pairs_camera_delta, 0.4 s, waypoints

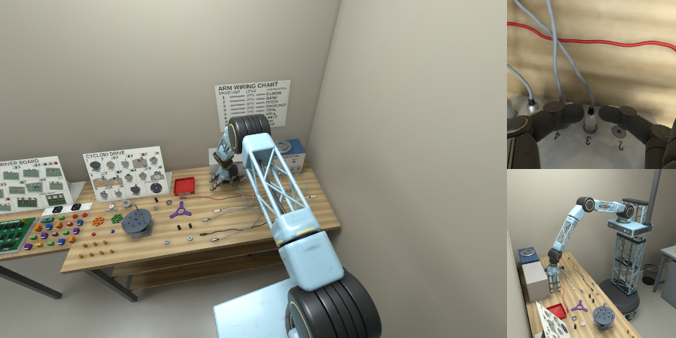R -139 80 1350, 6 55 84, -97 21 -7, 18, tips 0 -22 158, 30 125 157, 0 19 160, -30 124 158. Base. Camera 1075, 0 -70 -71

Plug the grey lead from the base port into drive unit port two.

position x=+3 y=+14 z=-48 rotation rx=-0.1 ry=+0.0 rz=+0.0 grip=-1 thumb thumb_x=+0 thumb_y=+1 thumb_z=+0 index index_x=+0 index_y=+0 index_z=+0 middle middle_x=+0 middle_y=+0 middle_z=+0 ring ring_x=+0 ring_y=+1 ring_z=-1
